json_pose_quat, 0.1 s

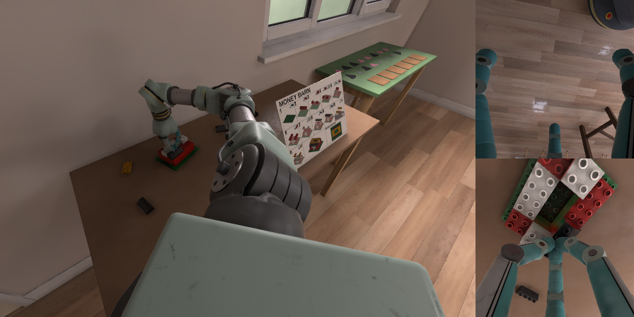R 428 -589 844, 0 0 -100, -97 23 0, 0, tips 0 -8 147, 6 5 148, -5 5 148. L 52 607 1085, 0 0 -100, 0 -100 0, 142, tips 0 82 147, 71 -41 147, -71 -41 147. Base. Head -78 47. Camera 41 -77 1403, 14 -66 -73, -98 -21 0
{"right": {"position": [0.428, -0.589, 0.844], "rotation": [0.001, -0.622, 0.783, -0.002], "gripper": 0.000, "thumb": [0.000, -0.008, 0.147], "index": [0.006, 0.005, 0.148], "middle": [-0.005, 0.005, 0.148]}, "left": {"position": [0.052, 0.607, 1.085], "rotation": [0.001, 1.000, -0.001, -0.002], "gripper": 0.142, "thumb": [0.000, 0.082, 0.147], "index": [0.071, -0.041, 0.147], "middle": [-0.071, -0.041, 0.147]}, "base": [0.000, 0.000, 0.000], "head": [-1.357, 0.824]}

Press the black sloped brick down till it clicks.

{"right": {"position": [0.426, -0.589, 0.839], "rotation": [-0.002, -0.623, 0.782, -0.001], "thumb": [0.000, -0.007, 0.146], "index": [0.006, 0.003, 0.146], "middle": [-0.006, 0.003, 0.146]}, "left": {"position": [0.051, 0.607, 1.085], "rotation": [0.001, 1.000, -0.001, -0.001]}}
